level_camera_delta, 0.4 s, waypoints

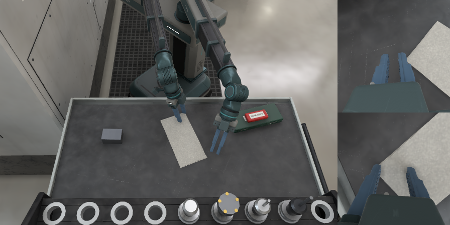R 62 975 634, 27 96 -12, -42 0 -91, 40. L 187 930 445, -26 76 -59, -91 1 41, 14. Camera 996, 0 83 55, 100 0 0

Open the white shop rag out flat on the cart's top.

R504506497504496509500 L500500500
